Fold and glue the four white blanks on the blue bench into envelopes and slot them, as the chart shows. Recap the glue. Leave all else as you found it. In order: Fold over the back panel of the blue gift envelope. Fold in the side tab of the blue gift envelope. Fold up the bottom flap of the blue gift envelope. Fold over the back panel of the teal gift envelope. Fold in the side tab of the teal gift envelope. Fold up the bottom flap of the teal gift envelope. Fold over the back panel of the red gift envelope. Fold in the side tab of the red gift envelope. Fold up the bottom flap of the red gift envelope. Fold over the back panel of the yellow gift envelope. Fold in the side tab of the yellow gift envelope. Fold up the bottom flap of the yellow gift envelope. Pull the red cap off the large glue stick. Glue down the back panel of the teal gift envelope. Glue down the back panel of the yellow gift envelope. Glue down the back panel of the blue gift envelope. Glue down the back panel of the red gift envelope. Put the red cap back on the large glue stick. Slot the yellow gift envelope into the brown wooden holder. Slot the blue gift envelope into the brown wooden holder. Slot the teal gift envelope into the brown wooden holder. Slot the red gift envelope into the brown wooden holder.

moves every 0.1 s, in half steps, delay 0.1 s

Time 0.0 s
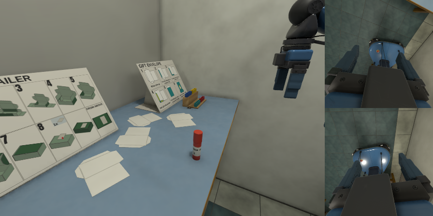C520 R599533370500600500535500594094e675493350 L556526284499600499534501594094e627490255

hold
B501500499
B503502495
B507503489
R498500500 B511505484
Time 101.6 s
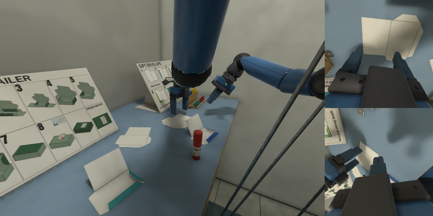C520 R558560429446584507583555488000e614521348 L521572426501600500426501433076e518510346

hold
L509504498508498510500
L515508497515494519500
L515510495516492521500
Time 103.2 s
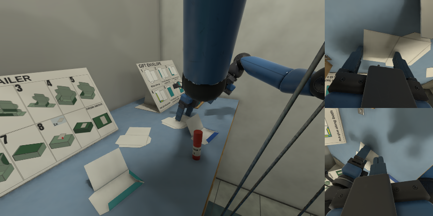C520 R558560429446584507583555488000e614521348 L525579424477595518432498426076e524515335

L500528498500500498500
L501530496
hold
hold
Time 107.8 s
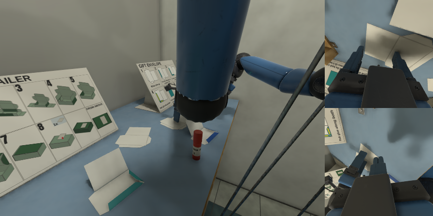C520 R558560429446584507583555488000e614521348 L523576422495592538434526429073e519521320

L510498510493500505503
L517494519484500511500
L515500519467502504500
L508510510449502492500
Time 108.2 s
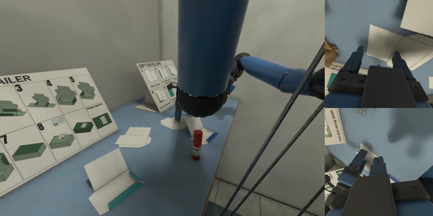C520 R558560429446584507583555488000e614521348 L525576424491595529433516427073e521517331

L505512507443502487500
L502506502463502491500
L500500498487502495500
L501498496
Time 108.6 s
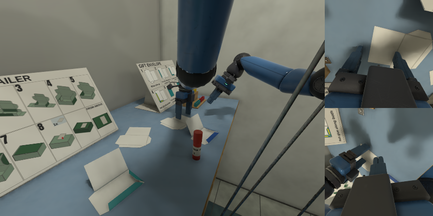C520 R558560429446584507583555488000e614521348 L526578425497600497432496426076e521509348

hold
hold
hold
hold
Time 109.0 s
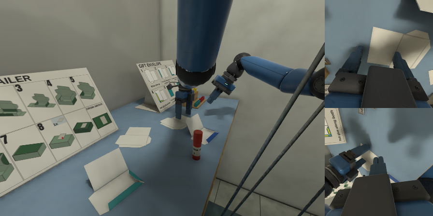C520 R558560429446584507583555488000e614521348 L526577425498600497432497427076e521509348

hold
L497498495509502508500
L495496493515504515500
L495494493517506519500
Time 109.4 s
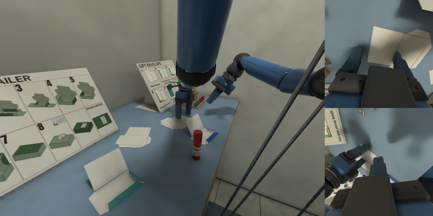C520 R558560429446584507583555488000e614521348 L525577424494600502432497427076e522511344

L495494493519506520500
L495496493519506520500
L495498493517504517500
L497504495510502510500
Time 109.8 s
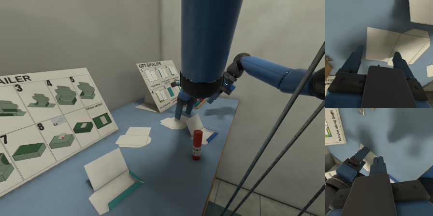C520 R558560429446584507583555488000e614521348 L525576423480597516429497430076e523516334

L498512498
L500514500
L500512500
L496508497
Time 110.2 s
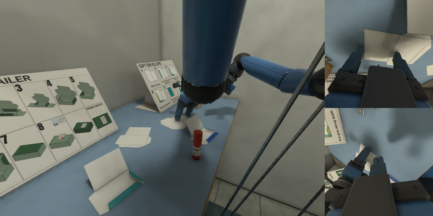C520 R558560429446584507583555488000e614521348 L524579423477596519429497430076e523516334

L493504493
L492504490
L490508490
L488522490
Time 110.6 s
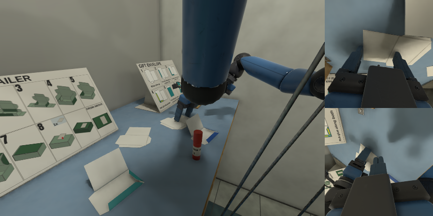C520 R558560429446584507583555488000e614521348 L523579422478596519429498430076e523517332

L488536490500500502500
L488538490498500502500
hold
hold
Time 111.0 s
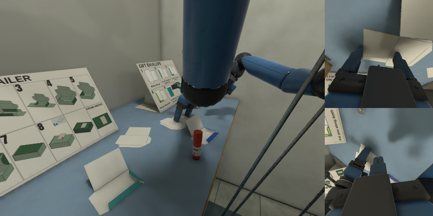C520 R558560428446584508583555488000e614520348 L523579422479595522428500430077e522517331

L488538488
L488538488493500503496
L488540488493500505500
hold
